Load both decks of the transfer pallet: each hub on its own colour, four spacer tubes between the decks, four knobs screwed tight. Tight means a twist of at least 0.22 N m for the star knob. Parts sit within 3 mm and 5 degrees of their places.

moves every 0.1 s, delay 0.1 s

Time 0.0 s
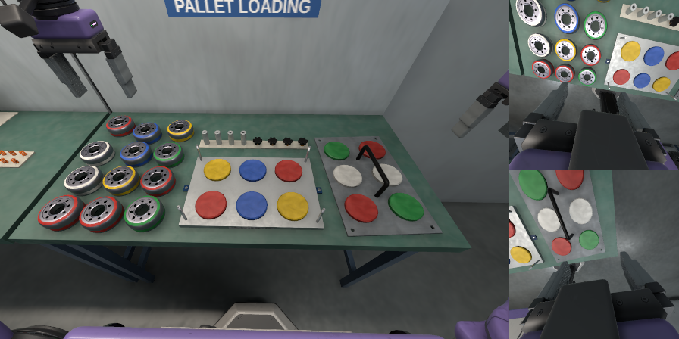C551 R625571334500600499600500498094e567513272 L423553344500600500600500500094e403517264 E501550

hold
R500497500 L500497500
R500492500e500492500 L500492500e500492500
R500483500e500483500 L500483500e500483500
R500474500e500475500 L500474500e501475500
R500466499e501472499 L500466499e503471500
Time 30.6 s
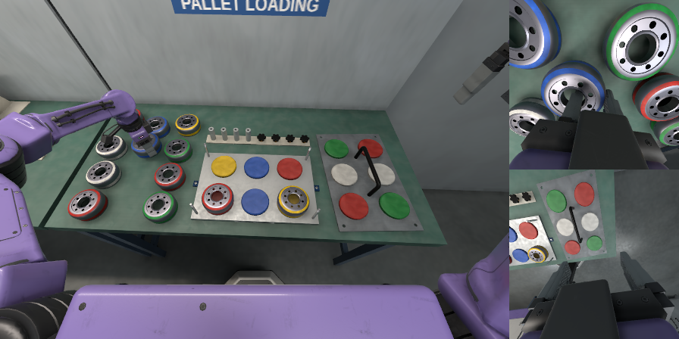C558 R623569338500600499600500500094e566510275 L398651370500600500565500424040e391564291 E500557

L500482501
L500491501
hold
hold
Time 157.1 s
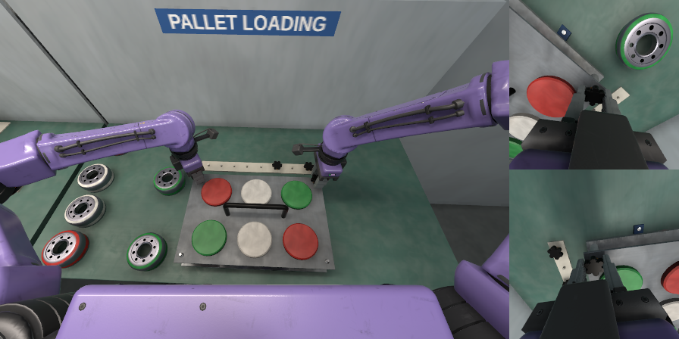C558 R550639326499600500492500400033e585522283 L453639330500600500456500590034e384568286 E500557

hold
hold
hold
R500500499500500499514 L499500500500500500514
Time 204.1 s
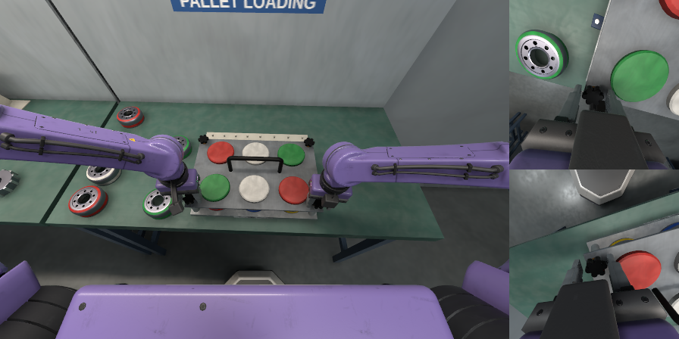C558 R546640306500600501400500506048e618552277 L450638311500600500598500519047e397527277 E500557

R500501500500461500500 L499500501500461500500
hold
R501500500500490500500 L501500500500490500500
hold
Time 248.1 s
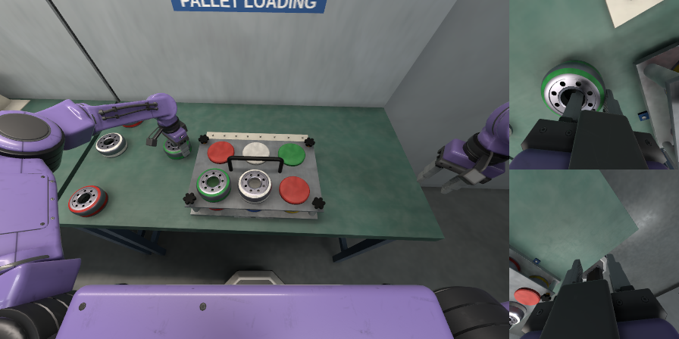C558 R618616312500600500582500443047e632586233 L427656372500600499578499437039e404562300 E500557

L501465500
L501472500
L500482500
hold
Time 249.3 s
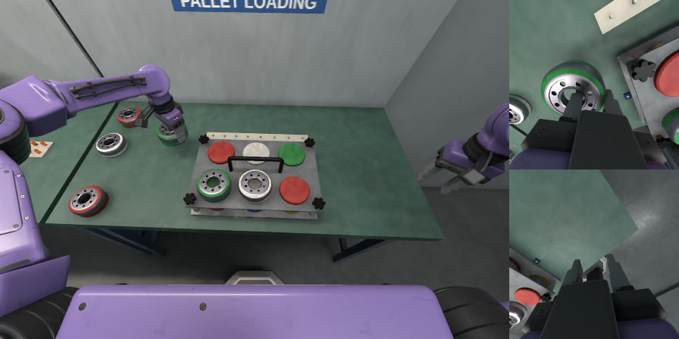C558 R618616312500600500582500443047e632586233 L431633371500600500577500436039e403551296 E500557

L561465486500509500500
L566474485500510500500
L568480484500510501500e528486507
L568482484500510500500
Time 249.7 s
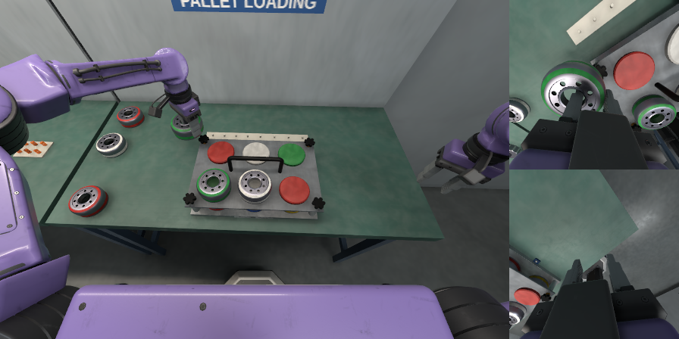C558 R618616312500600500582500443047e632586233 L450623367500600500570500429039e408544296 E500557

L568483484501510500500
L568484485501510500500
L569484485501509500500e539493508
L570484484500509500500
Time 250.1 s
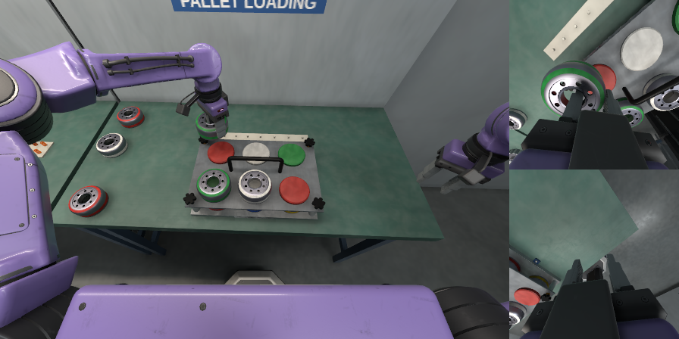C558 R618616312500600500582500443047e632586233 L472618362500600500562500421039e418541299 E500557

L569484483500509500500
L568485482501510500500
L567485482501510500500
L568485483501510500500e547504501
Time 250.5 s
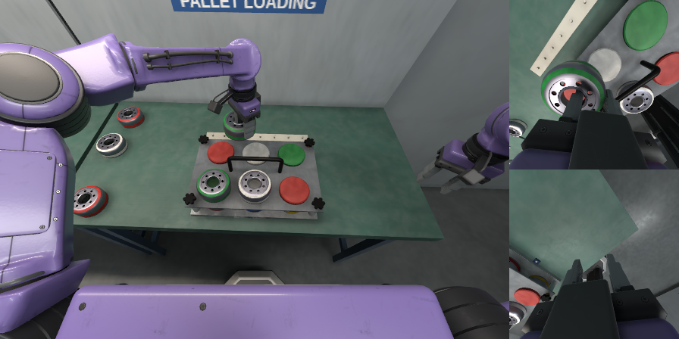C558 R618616312500600500582500443047e632586233 L495613357500600499553500415039e432539301 E500557

L569486484501510500500
L570490484501510500500
L567497485501509500500
L562506485501508500500
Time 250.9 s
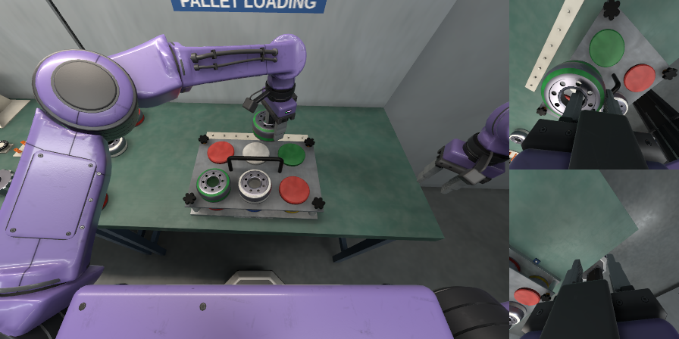C558 R618616312500600500582500443047e632586233 L517610352499600499543500410039e449541301 E500557

L549520488501506500500
L536534491501505499500
L520545495
L509549498e508527506
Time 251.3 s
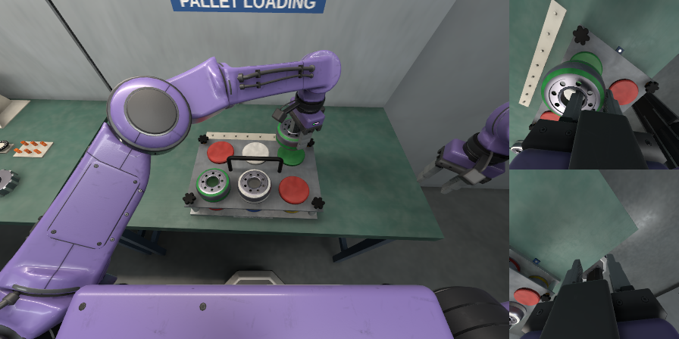C558 R618616312500600500582500443047e632586233 L533617348500600499536500407039e464548300 E500557

L502544500e503523506
L499537500
L498528501
L498522500
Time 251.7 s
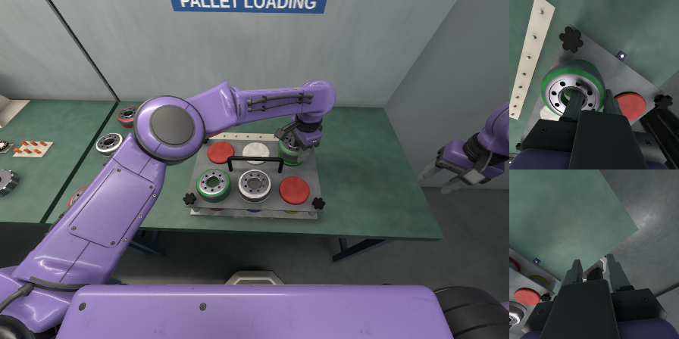C558 R618616312500600500582500443047e632586233 L535631348500600499536499407039e467556301 E500557

L498516500
L499511500
L499507500
L499502500
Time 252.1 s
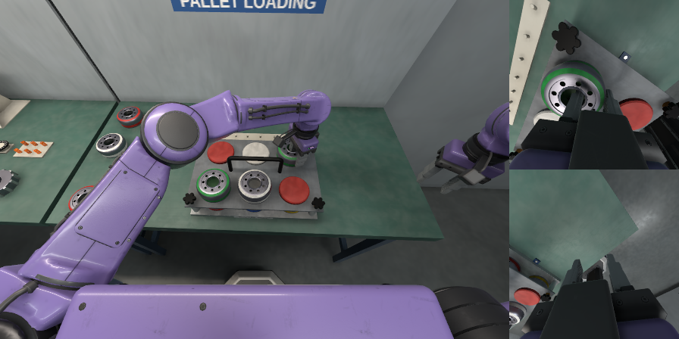C558 R618616312500600500582500443047e632586233 L535637348500600500536500407039e467559302 E500557

hold
hold
L499503500500500500515
L499503500500500500513
hold
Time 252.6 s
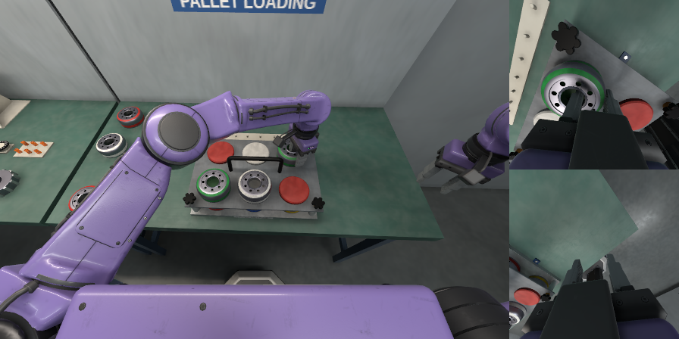C558 R618616312500600500582500443047e632586233 L534637348500600499536500407044e467560302 E500557

hold
L500498500
L500490499
L501479499
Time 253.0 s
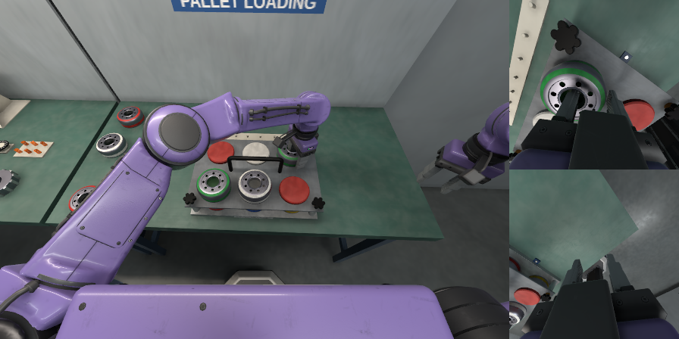C558 R618616312500600500582500443047e632586233 L534638348500600500536500407052e467560302 E500557

L501462500
L499449500
L493444500
L483447498e478468498
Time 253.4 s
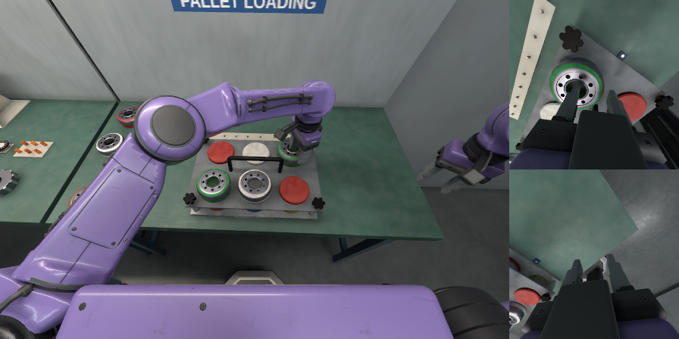C558 R618616312500600500582500443047e632586233 L535628348500600500536500407052e467555301 E500557

L468456494e462466501
L454465491
L441477486
L434487483
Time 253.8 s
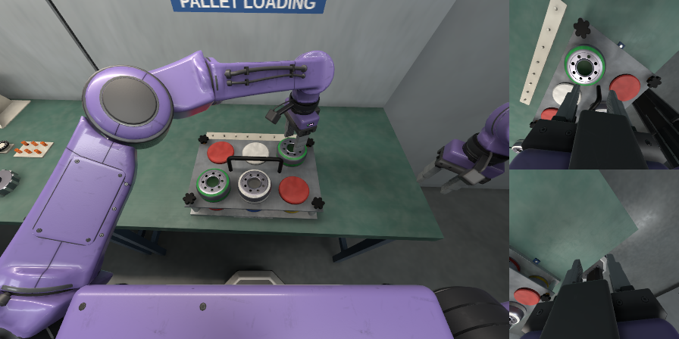C558 R618616312500600500582500443047e632586233 L526613347500600500536500407052e456543301 E500557

L429496483e430477493
L429501484e431485491
L429506485
L430509485
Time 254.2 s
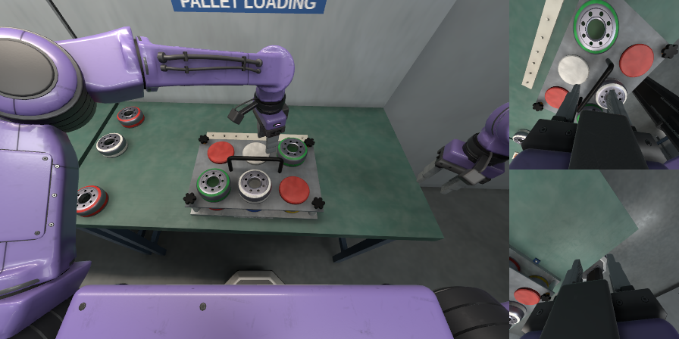C558 R618616312500600500582500443047e632586233 L505610342501600501536500407052e435534299 E500557

L431511484
L431512484e440502479
L430513485e439507477
L428514487e440512474
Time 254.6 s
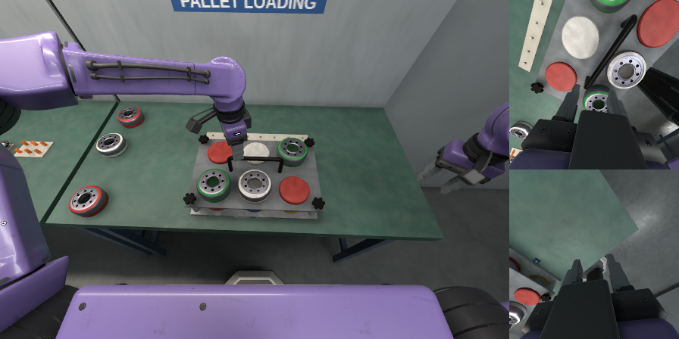C558 R618616312500600500582500443047e632586233 L483612337501600500536500407052e415532293 E500557

L428514487e443514471
L430513486e445516467
L431512485e447519463
L431510484
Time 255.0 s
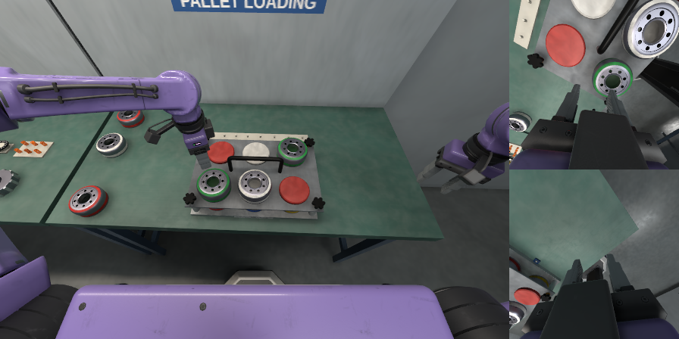C558 R618616312500600500582500443047e632586233 L460616333501600500536500407052e396536284 E500557

L431511484
L431512483
L431513483e458538451
L430513483
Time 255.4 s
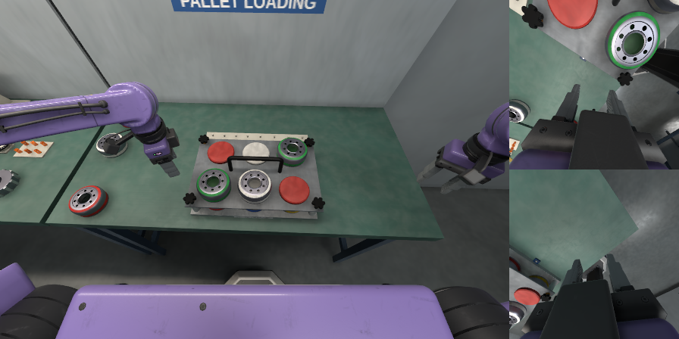C558 R618616312500600500582500443047e632586233 L438619328501600500536500407052e380544270 E500557

L429512483
L428511483
L429512482
L430514482
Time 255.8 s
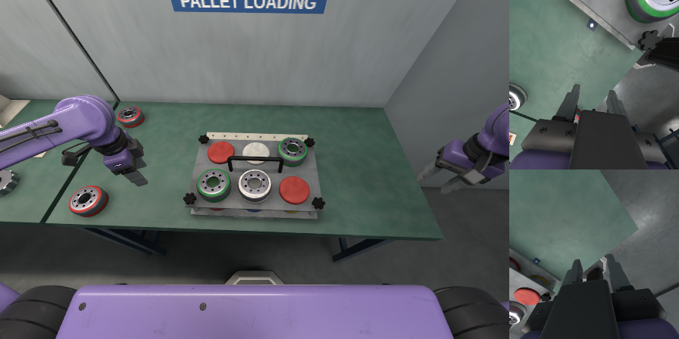C558 R618616312500600500582500443047e632586233 L416623323501600500536500407052e368560253 E500557

L431515483
L430515485
L431518486
L432521486
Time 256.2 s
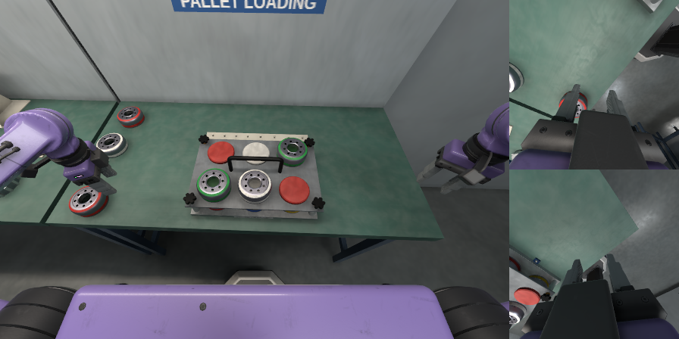C558 R618616312500600500582500443047e632586233 L393627318501600500536500407052e366581238 E500557

L434526486
L436529486
L445531488
L457532491
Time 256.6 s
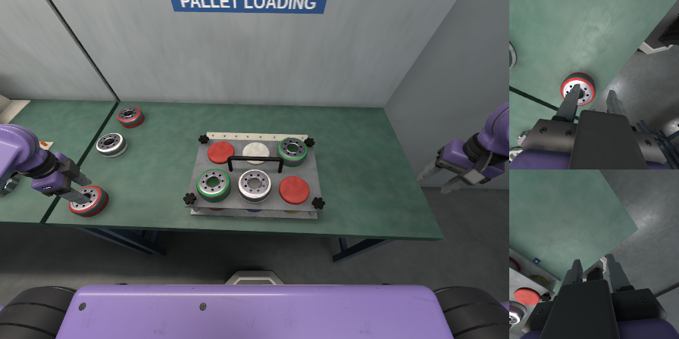C558 R618616312500600500582500443047e632586233 L372634314501600500536500407052e368592230 E500557

L473530494e507518495
L485526497e506515496
L494517498e504510498
hold
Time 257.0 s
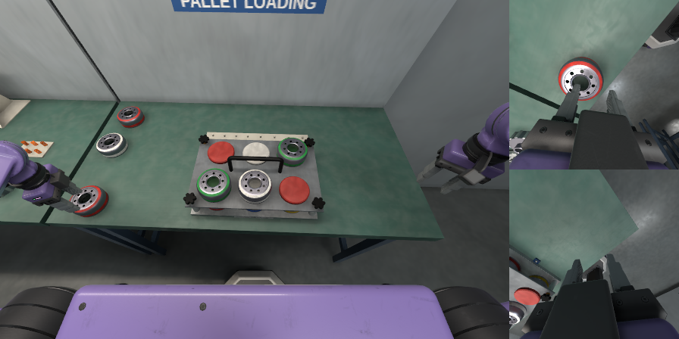C558 R618616312500600500582500443047e632586233 L361643312501600500536499407052e371598228 E500557

hold
hold
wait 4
L499501500
hold
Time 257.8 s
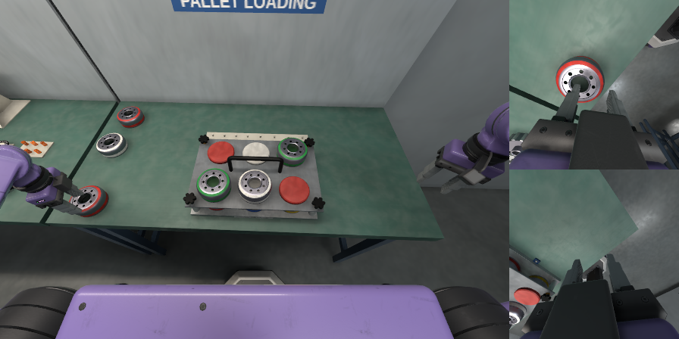C558 R618616312500600500582500443047e632586233 L361645311500600500536500407052e371599228 E500557

hold
hold
L500506499
L501513499
L500520498
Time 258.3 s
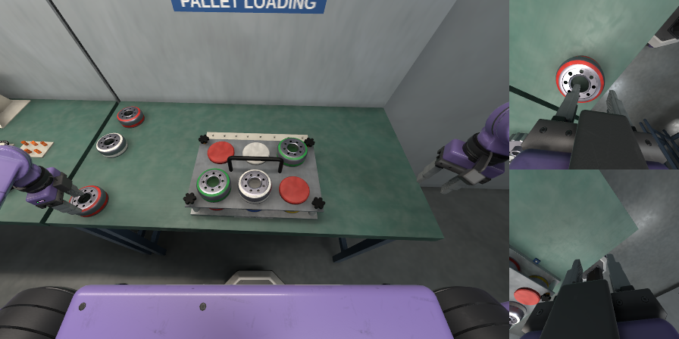C558 R618616312500600500582500443047e632586233 L360646311500600500536500407052e371599228 E500557

L500522499
L499523499
L499521499e500499498
L500518500e499497498
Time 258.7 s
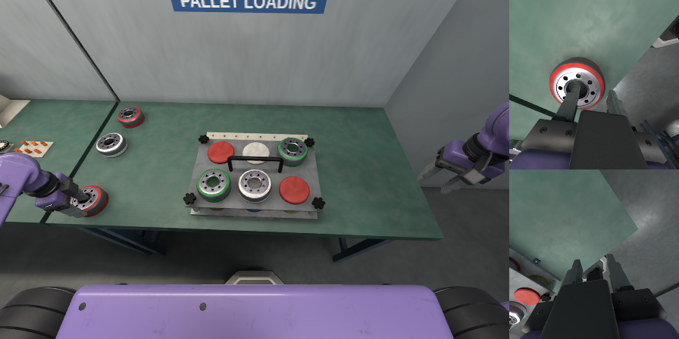C558 R618616312500600500582500443047e632586233 L360653311500600499536499407052e372601227 E500557

L500513500
hold
hold
hold
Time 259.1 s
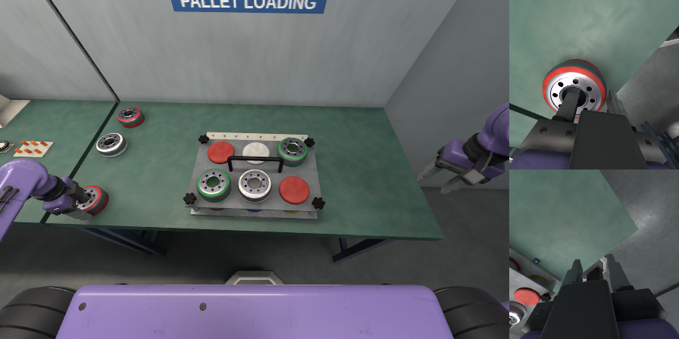C558 R618616312500600500582500443047e632586233 L360658311500600499536500407052e372600227 E500557

L500500500500500500476
L500500500
hold
hold
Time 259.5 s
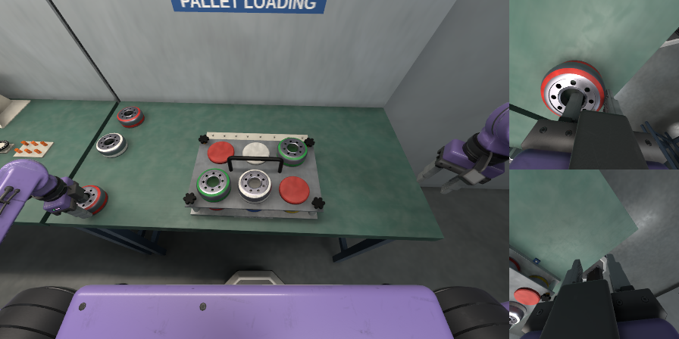C558 R618616312500600500582500443047e632586233 L360658311500600500536500407039e371600227 E500557

L500499500
L500490499
L500480499
L500468500
L500463500e497491499
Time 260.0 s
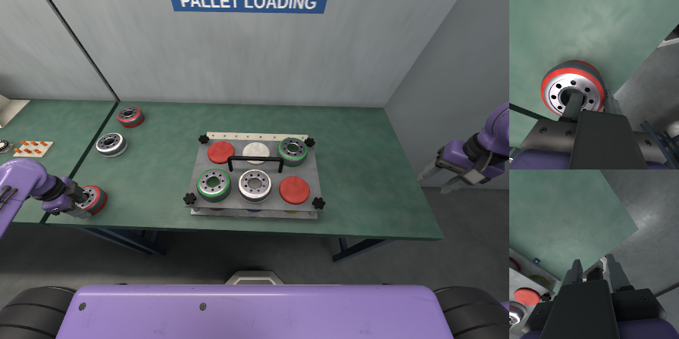C558 R618616312500600500582500443047e633586233 L360656310500600499536499407039e372599227 E500557

L501465500
L501472500
hold
L500491500
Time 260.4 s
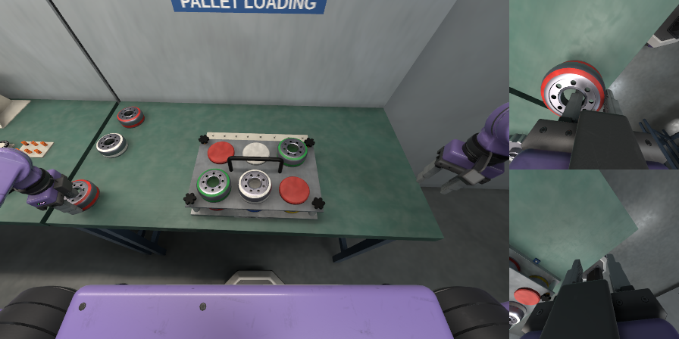C558 R618616312500600500582500443047e632586233 L360646310500600499536499407039e370597227 E500557

hold
hold
hold
hold
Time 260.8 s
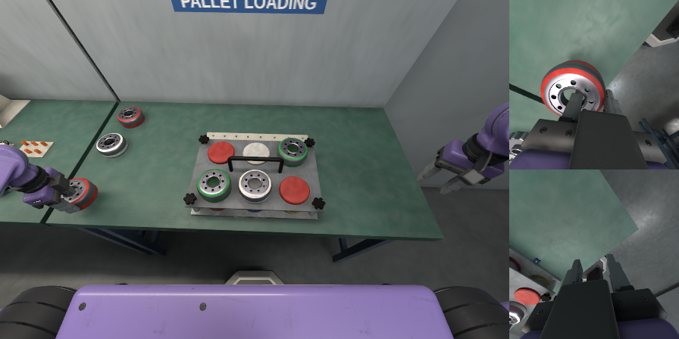C558 R618616312500600500582500443047e632586233 L360644310500600499536499407039e370596227 E500557

hold
L501497500
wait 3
L504489500
L510480500502501500500
L524470501
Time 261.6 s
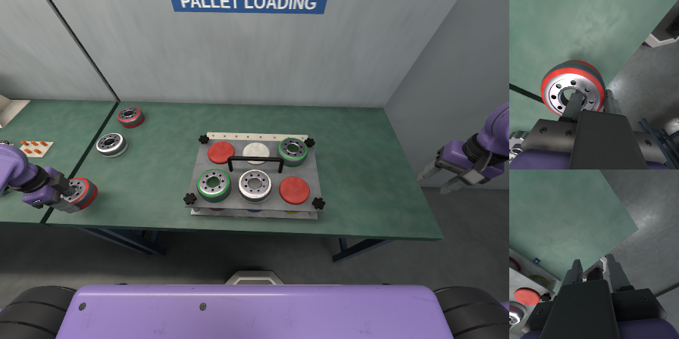C558 R618616312500600500582500443047e633586233 L361643310500600499536499407039e370596227 E500557

L540466501501502500500e496489502
L554467500e495486505
L564471500500502501500e494483507
L569476500500502500500e494481512
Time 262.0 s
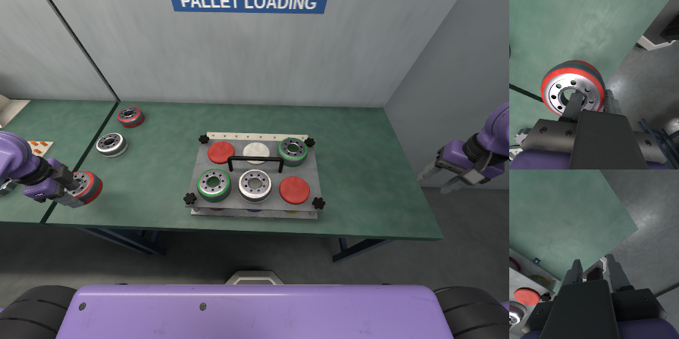C558 R618616312500600500582500443047e633586233 L373633311500600500534500406039e369592227 E500557

L570480501500502500500e493477518
L571482501500502499500
L571484500501502499500
L573483499501502499500
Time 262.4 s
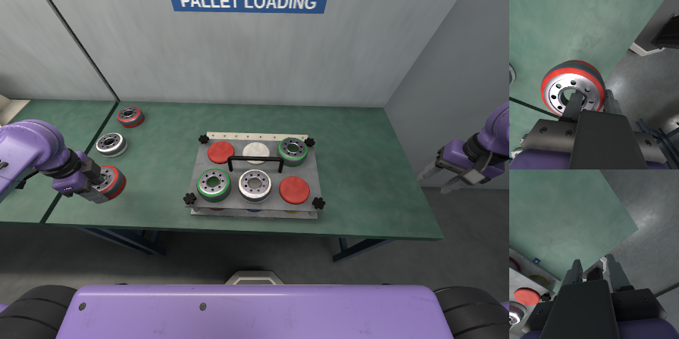C558 R618616312500600500582500443047e632586233 L395627311499600500532500405039e367585232 E500557

L574483498501502500500
L574483498500502500500
L572484499500502500500
L572486499500502499500
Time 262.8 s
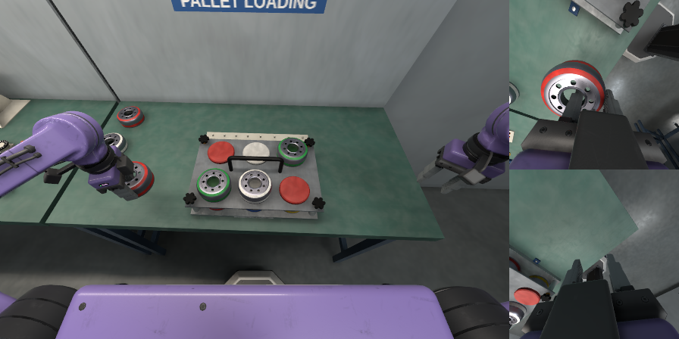C558 R618616312500600500582500443047e632586233 L419622311499600500530500405039e366572243 E500557

L572488500501502499500
L574488500501502499500
L576487501501502499500
L575486501501502499500
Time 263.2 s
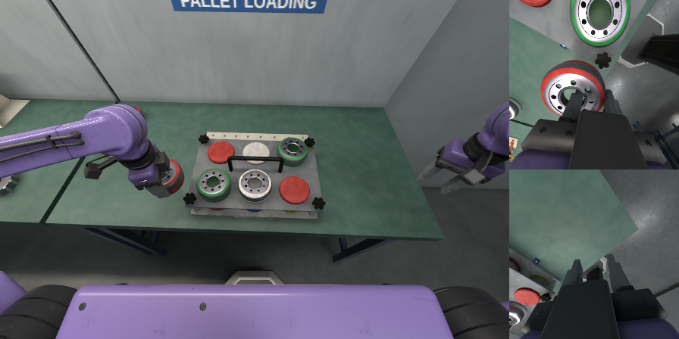C558 R618616312500600500582500443047e632586233 L442618311499600500528500404039e372552261 E500557

L573485502501502499500e552460548
L572484502501502499500e554468544
L571483502501502499500
L571484501501502499500
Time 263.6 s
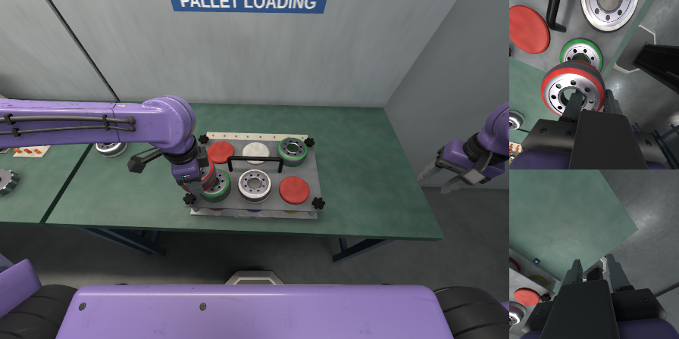C558 R618616312500600500582500443047e632586233 L465614312499600500525500403039e389537277 E500557

L571485501
L572485500501502499500e562484526
L573485500
L574486500501502499500
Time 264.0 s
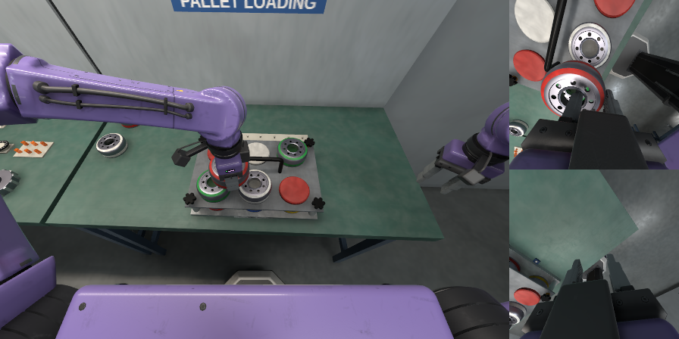C558 R618616312500600500582500443047e632586233 L488610312499600500523500403039e408530288 E500557

L573488500501502499500e566496515
L573492500501502499500
L571497499501502499500
L566507500
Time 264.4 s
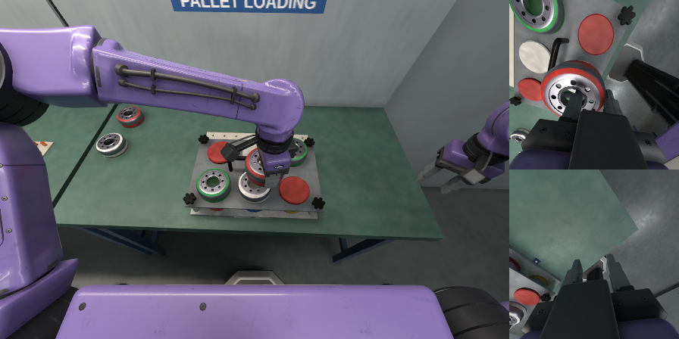C558 R618616312500600500582500443047e632586233 L511607312499600499521500402039e430528294 E500557

L558517500501501499500e555517508
L544530500501501499500e544522509
L531541500
L517547500
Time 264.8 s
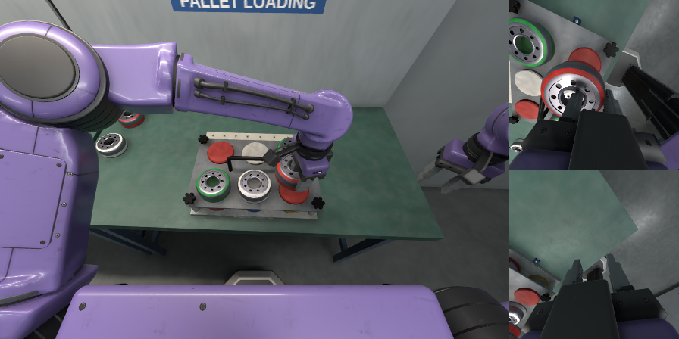C558 R618616312500600500582500443047e632586233 L529613312499600499519499402039e448532297 E500557

L507548500
L502542501
L499535501e506517507
L498528502
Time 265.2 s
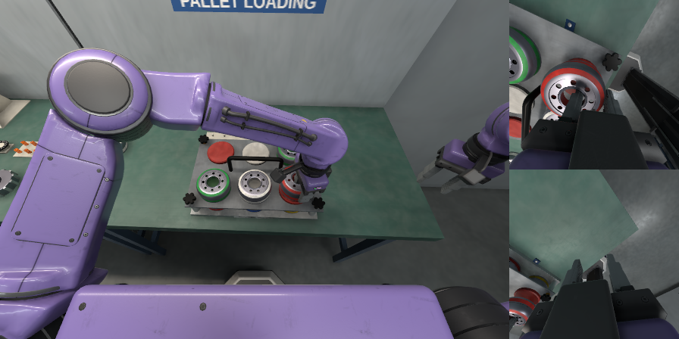C558 R618616312500600500582500443047e632586233 L532629312500600499519499402039e455540299 E500557

L498522501
L498517501
L499511501
L500506500
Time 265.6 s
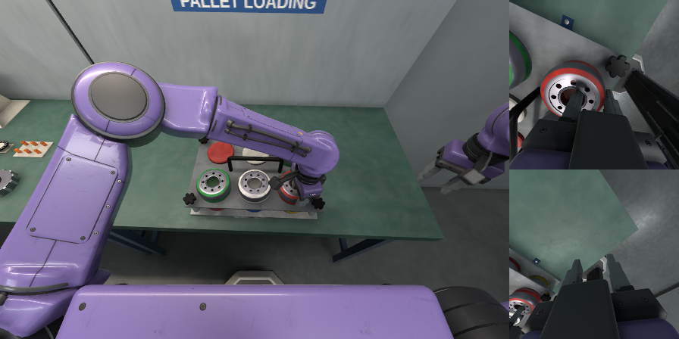C558 R618616312500600500582500443047e632586233 L532636312500600500519500402039e457544301 E500557

hold
hold
hold
L500502500500500500514
L500502500500500500513
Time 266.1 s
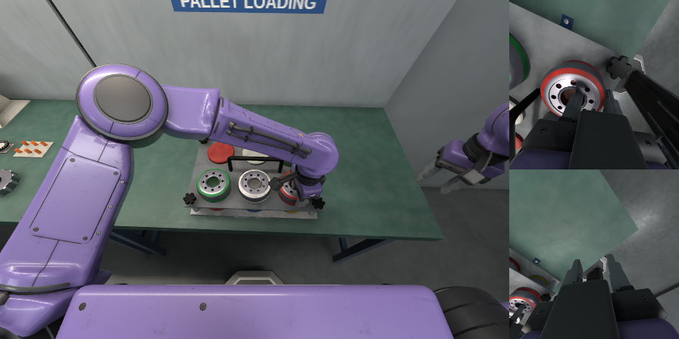C558 R618616312500600500582500443047e632586233 L532637312500600500519500402039e457545301 E500557

hold
hold
L499494500
L499483500
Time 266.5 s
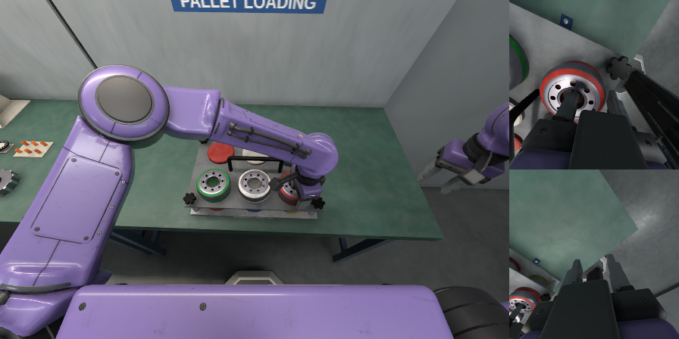C558 R618616312500600500582500443047e632586233 L532638312500600500519500402052e457545301 E500557

L499468500
L499452501e488478493
L493445502500499500500e482475492
L481446505500497500500e473474492
